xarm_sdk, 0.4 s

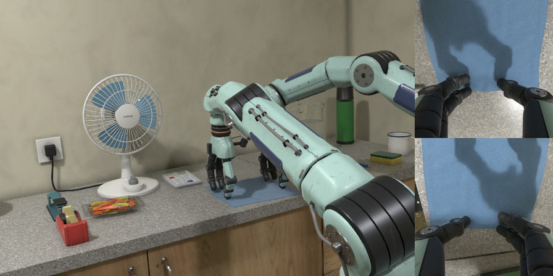R 783 -115 26, 10 -1 -99, 99 -11 10, 55, tips 0 -39 176, 15 38 178, -15 38 178. L 806 76 26, 10 -2 -99, -99 12 -10, 54, tips 0 39 176, 15 -38 178, -15 -38 178. Camera -394 722 457, 88 -44 -19, -46 -88 -7
right.set_servo_cartesian([783.0, -115.0, 26.1, 174.2, 0.1, 83.4])
right.set_gripper_position(306)
right.move_thumb(0.0, -39.2, 176.2)
right.move_index(15.2, 38.1, 177.9)
right.move_middle(-15.2, 38.1, 177.9)
left.set_servo_cartesian([805.7, 76.1, 26.3, -174.0, -0.2, -96.7])
left.set_gripper_position(302)
left.move_thumb(0.0, 38.7, 176.2)
left.move_index(15.2, -37.9, 178.2)
left.move_middle(-15.2, -37.9, 178.2)

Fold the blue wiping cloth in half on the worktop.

right.set_servo_cartesian([773.5, -114.9, 19.8, 175.9, -0.1, 83.4])
right.set_gripper_position(318)
right.move_thumb(0.0, -41.1, 177.4)
left.set_servo_cartesian([797.4, 77.3, 19.9, -175.7, -0.1, -96.7])
left.set_gripper_position(315)
left.move_thumb(0.0, 40.8, 177.2)
left.move_index(15.2, -38.3, 178.2)
left.move_middle(-15.2, -38.3, 178.2)
